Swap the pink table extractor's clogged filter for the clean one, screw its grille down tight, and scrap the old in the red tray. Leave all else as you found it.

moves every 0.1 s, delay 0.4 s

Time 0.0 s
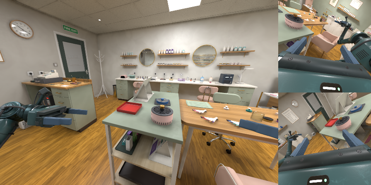C516 R573541309444510582579534550110e603608245 L440548331599514508512475404110e380585266 E499516

hold
R500498500 L500498500
R500492500e500493500 L500493500e500493500
R500485500e499485500 L500485500e500485500
R500479500e500479500 L500478500e500479500
R500475500e504475501 L500474500e500476502
R500474500e504474502 L500474500e499476501
R500477500e501477501 L500478500e500478500
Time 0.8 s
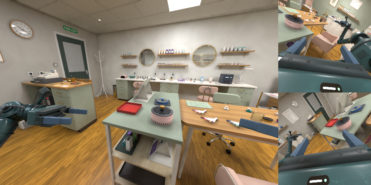C516 R573541309444510582579534550110e604608245 L440548331599514508512475404110e380586267 E499516

R500478500e500478500 L500479500e500479500
R500479500e500479500 L500479500e500479500
R500480500e500480500 L500479500e500479500
R500481500e499481500 L500481500e500480499
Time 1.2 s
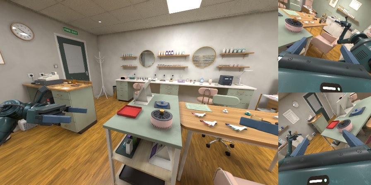C516 R573540309444510582579534550110e605607246 L440546331599514508512475404110e380585267 E499516

R500480500e500480500 L500480500e500480500
R500480500e500480500 L500480500e500480500
R500480500e499481499 L500481500e500480500
R500485500e495484497 L500485500e501482498
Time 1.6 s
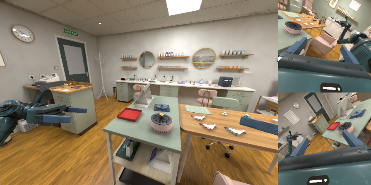C516 R573540309444510582579534550110e605607246 L440546331599514508512475404110e380585267 E499516

R500492500e494491497 L500491500e501488497
hold
hold
R500499500
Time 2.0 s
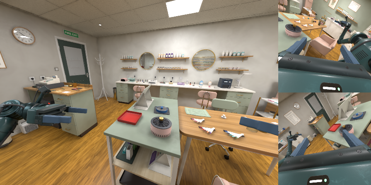C516 R573540309444510582579534550110e604607245 L440547331599514508512476404110e380585267 E499516

hold
hold
B503501496
B511505487
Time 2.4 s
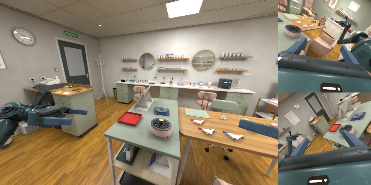C516 R573542309444510582579534550110e603608245 L440548331599514508512475404110e380585266 E499516

B522509474
B534513460
B544516448
B552519439
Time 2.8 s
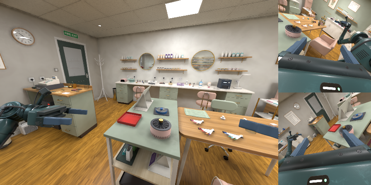C516 R573541309444510582579534550110e603608245 L440548331599514508512476404110e380585266 E499516

B557521433
B561522428
B563522425
B563522425
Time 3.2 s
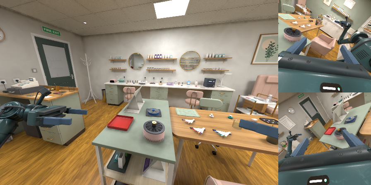C516 R573541309444510582579534550110e604608245 L440548331599514508512476404110e380585261 E499516

B560521429
B555519435
B549517442
B540515453
